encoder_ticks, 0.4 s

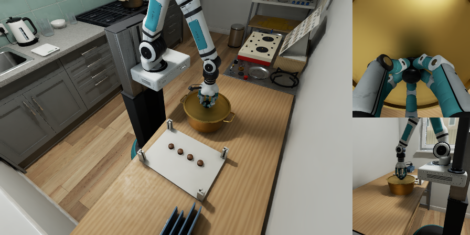R joints -8 13 139 1 28 -74, 396 48 135, 0 0 -100, 15 99 0, 21, tips 0 -17 147, 17 -5 146, 11 15 146, -11 16 146, -18 -5 146. Torso joints 763. Base. Camera 733 -638 835, -43 52 -74, 79 61 -3
1960,2192,3634,2054,2366,1208,21,0,-17,147,17,-5,146,11,15,146,-11,16,146,-18,-5,146,763,0,0,2048

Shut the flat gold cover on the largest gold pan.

1959,2203,3634,2054,2355,1208,6,0,-2,138,-3,1,134,-1,-3,132,1,-2,133,2,1,134,763,0,0,2048
